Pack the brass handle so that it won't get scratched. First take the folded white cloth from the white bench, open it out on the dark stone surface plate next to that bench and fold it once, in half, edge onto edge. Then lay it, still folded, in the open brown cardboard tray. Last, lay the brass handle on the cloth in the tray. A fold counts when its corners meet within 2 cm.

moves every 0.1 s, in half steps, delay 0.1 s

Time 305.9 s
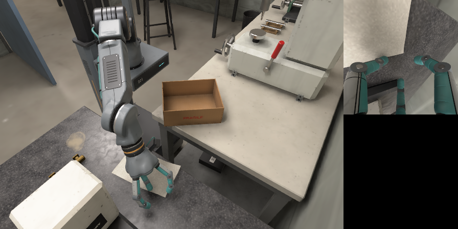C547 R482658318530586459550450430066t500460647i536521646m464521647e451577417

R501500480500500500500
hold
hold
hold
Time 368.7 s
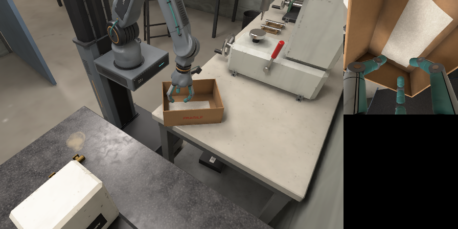C547 R503668433490599499510500400059t500458647i529517647m468518647e477542465

R522436484503468483500
R525444478502464488500
R526456474501460492500
R526464470501458496500
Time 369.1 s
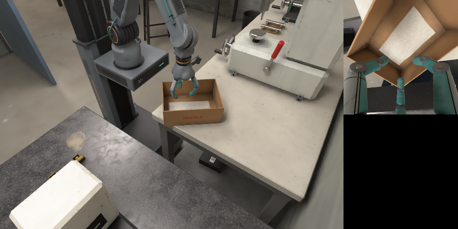C547 R507658431499600500527500404062t500461647i533519646m466520647e471537469

R526468470500456498500
R526472470500456500500
R526472470500456500500
R526474470500458500500
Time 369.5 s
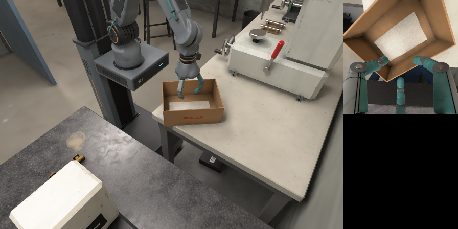C547 R511653426500600500550500414062t500461647i533519646m466520647e470537468

R522478474500464500500
R517482479500472500500
R510488486500482500500
hold
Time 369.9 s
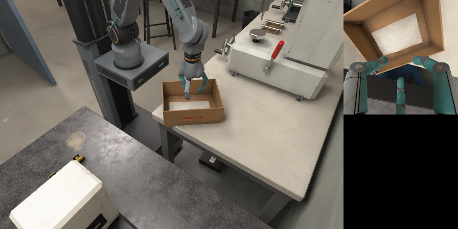C547 R515649422500600500566500425062t500461647i533519646m466520647e472538467

R502496498
hold
hold
R475498482500498500500
R447496462
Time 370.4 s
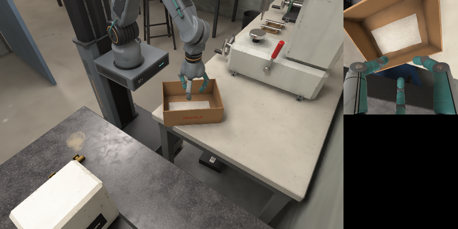C547 R515649421500600500568500427062t500461647i533519646m466520647e472538466

R417496438500496500500
R399494423500496500500
R387494415500496500500
R383492411500494500500
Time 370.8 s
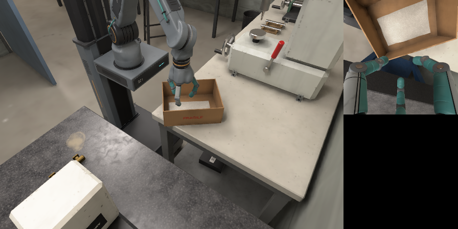C547 R502648411500600500570500428062t500461647i533519646m466520647e467538463

R381492412
R381492412498494502500
R381494412498494502500
R381494412
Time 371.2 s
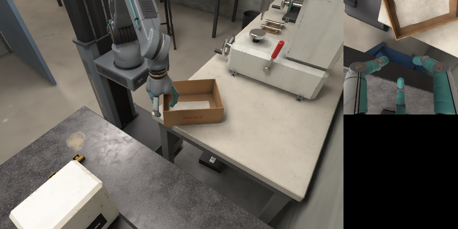C547 R483647396500600500572500431062t500461647i533519646m466520647e458539456

R381494412498494500500
R379492412
R379494412500494500500
R381492412500494502500
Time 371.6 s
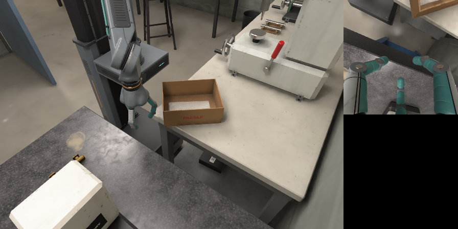C547 R463646382501600500574500433062t500461647i533519646m466520647e450542448

R381494412
R381494412498496502500
R381496414498496500500
R383498413498494500500
